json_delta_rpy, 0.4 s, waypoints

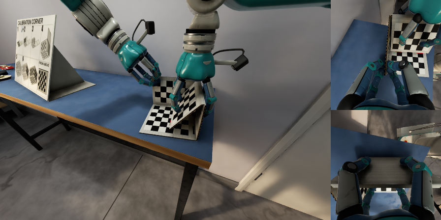R 417 -47 881, 0 0 -100, -61 79 0, 75, tips 0 -50 124, 48 0 124, 0 39 123, -39 0 123. L 505 51 910, 0 -68 -73, -75 -49 45, 0, tips 0 8 121, 6 0 122, 0 -6 121, -9 0 122. Base. Head 3 36. Camera 164 5 1039, 81 4 -58, 5 -100 0

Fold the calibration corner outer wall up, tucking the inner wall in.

{"right": {"position": {"x": -0.5, "y": -4.9, "z": -1.7}, "rotation": {"roll": -0.1, "pitch": 0.1, "yaw": 0.0}, "grip": 0.58, "thumb": {"thumb_x": 0.0, "thumb_y": 0.3, "thumb_z": 0.0}, "index": {"index_x": -0.6, "index_y": 0.0, "index_z": 0.0}, "middle": {"middle_x": 0.0, "middle_y": -1.9, "middle_z": -0.3}, "ring": {"ring_x": 2.7, "ring_y": 0.0, "ring_z": -0.3}}, "left": {"position": {"x": -0.6, "y": -0.2, "z": -6.9}, "rotation": {"roll": 0.4, "pitch": -0.2, "yaw": 0.1}, "thumb": {"thumb_x": 3.0, "thumb_y": -13.6, "thumb_z": -8.0}, "index": {"index_x": -30.0, "index_y": -8.0, "index_z": -27.0}, "middle": {"middle_x": 2.0, "middle_y": 38.0, "middle_z": -48.0}, "ring": {"ring_x": 30.0, "ring_y": -8.0, "ring_z": -25.0}}, "base": {"forward": -0.1, "left": 0.0, "turn_left": 0.0}}
